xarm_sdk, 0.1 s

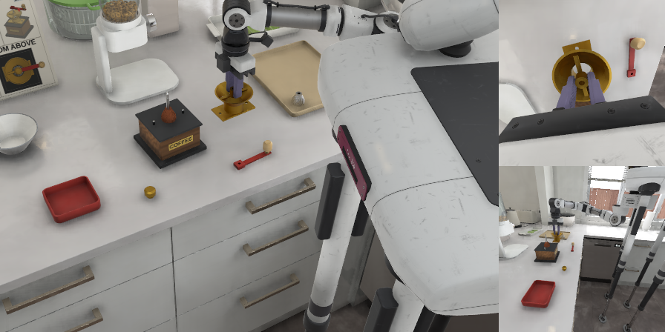R 674 261 125, 0 0 -100, -90 -43 0, 22. Camera -622 502 1116, 71 -16 -69, -18 -98 5
arm.set_servo_cartesian([673.9, 261.5, 124.8, 179.9, -0.2, -64.8])
arm.set_gripper_position(166)

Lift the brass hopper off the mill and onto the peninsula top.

arm.set_servo_cartesian([681.0, 242.0, 88.8, 179.9, -0.3, -64.8])
arm.set_gripper_position(2)
